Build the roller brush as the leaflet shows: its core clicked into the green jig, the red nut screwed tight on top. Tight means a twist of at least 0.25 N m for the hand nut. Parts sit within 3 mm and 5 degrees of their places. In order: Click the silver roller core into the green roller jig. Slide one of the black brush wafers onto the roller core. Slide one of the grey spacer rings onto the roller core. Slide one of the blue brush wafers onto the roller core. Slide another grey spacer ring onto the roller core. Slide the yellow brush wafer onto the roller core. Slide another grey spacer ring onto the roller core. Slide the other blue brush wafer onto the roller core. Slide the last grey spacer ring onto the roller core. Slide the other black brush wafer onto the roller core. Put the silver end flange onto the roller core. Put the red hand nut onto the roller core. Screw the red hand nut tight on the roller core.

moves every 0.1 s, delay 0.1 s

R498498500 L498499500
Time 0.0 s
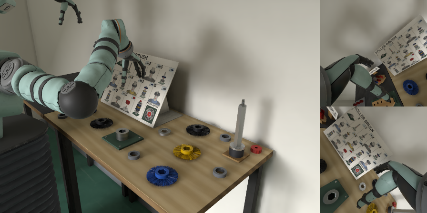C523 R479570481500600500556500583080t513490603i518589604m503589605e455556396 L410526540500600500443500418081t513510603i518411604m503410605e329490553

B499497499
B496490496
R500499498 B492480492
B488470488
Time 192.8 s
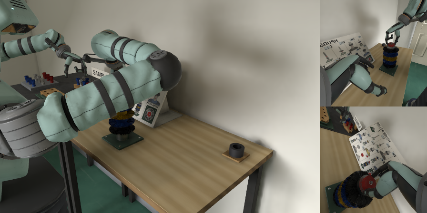C523 R467577479500600501534499594021t510515604i514559605m505538553e504538396 L417576515510577437401500484042t512498604i512424606m505463562e320560520

R498498499500518500500
R499498498500516500500
R499498499499510500500t516533488
hold
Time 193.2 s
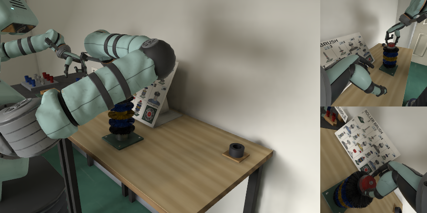C523 R467577479500600501554499584020t509515604i515559606m505538553e501532399 L417576515510577436401500484042t512498604i512424606m505463562e320560520

R498498498500502500500
hold
Rt517533488
Rt512526493i502474490
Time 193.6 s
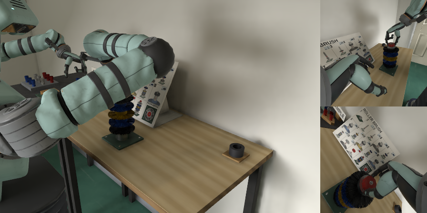C523 R467577479500600501556499583021t509515604i515559606m505538553e500531400 L417576515510577436401500484042t512498604i512424606m505463562e320560520

R499499499t505509499i499491498
R498499499t500499500i498501500
Rt499499500i497502500
Rt501498500i499501500
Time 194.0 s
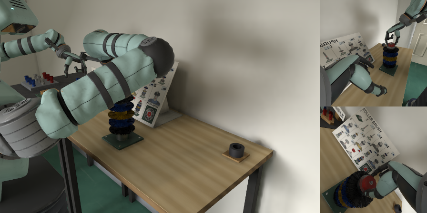C523 R467577479500600501556499583023t508513604i516561606m505538553e500531400 L417576515510577437401500484042t512498604i512424606m505463562e320560520

R500494498t501498500i499501500
R501488498t501495500i499505500m500500501
R500480498t502492500i498512499m500499505
R499474497t503493500i498511499m500500505
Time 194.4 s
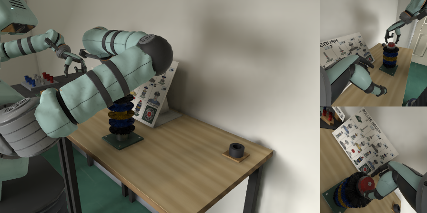C523 R467574479500600501556499583029t509510604i515565606m505537554e500530400 L417576515510577436401500484042t512498604i512424606m505463562e320560520

R500470494t503496500m500500505
R501469489t502499500i499502500m500500505
R501472479
R502477470
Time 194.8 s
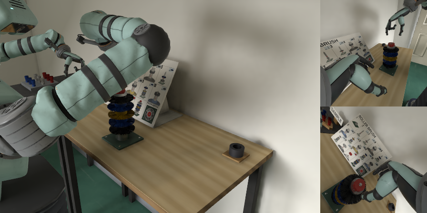C523 R467562476500600501557499582038t512504604i513574605m505537561e498524396 L417576515510576436401500484042t512498604i512424606m505463562e320560520

R503482463
R504486459
R503489461
R502490466
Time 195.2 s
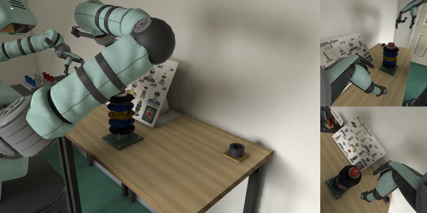C523 R469555460500600502556499583038t512505604i513574605m505537562e500519382 L417576515510576436401500484042t512498604i512424606m505463562e320560520

R502493475
R501495484
R500497492
hold
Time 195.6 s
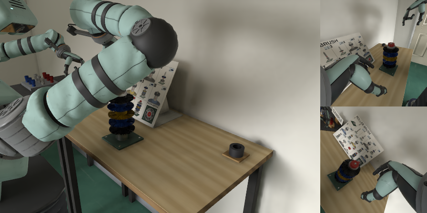C523 R469552451500600501556499583038t512505604i513574605m505537562e500518371 L417576515510577436401500484042t512498604i512424606m505463562e320560520

hold
R500499498
hold
hold
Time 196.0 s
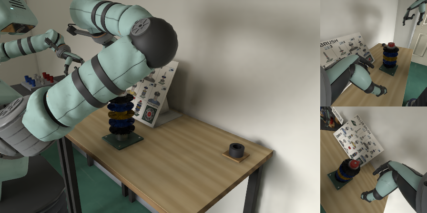C523 R469553451500600501556499583038t512505604i513574605m505537562e500518371 L417576515510577436401500484042t512498604i512424606m505463562e320560520

hold
hold
hold
hold
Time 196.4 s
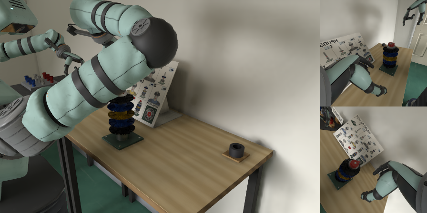C523 R469553451500600501557499582038t512505604i513574605m505537562e500518371 L417576515510577436401500484042t512498604i512424606m505463562e320560520

done
